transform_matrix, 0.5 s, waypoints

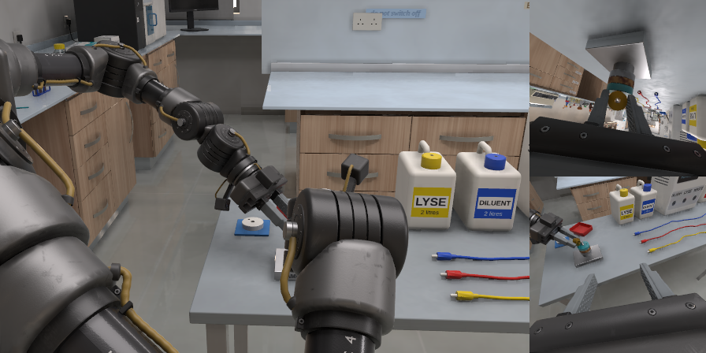R 515 -218 194, 68 55 -48, 67 -73 13, 70. L 595 61 89, 37 -72 -58, 89 45 0, 28. Camera 89 -722 537, 46 81 -35, 87 -49 0
right matrix: 0.276 0.675 0.684 0.515 0.408 -0.727 0.552 -0.218 0.870 0.127 -0.476 0.194; gripper: 0.070
left matrix: -0.266 0.891 0.367 0.595 0.520 0.454 -0.724 0.061 -0.812 -0.002 -0.584 0.089; gripper: 0.028

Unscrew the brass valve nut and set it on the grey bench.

right matrix: 0.276 0.674 0.685 0.515 0.408 -0.728 0.552 -0.218 0.870 0.127 -0.476 0.194
left matrix: -0.024 0.918 0.396 0.586 0.691 0.301 -0.657 0.078 -0.722 0.258 -0.642 0.115; gripper: 0.000
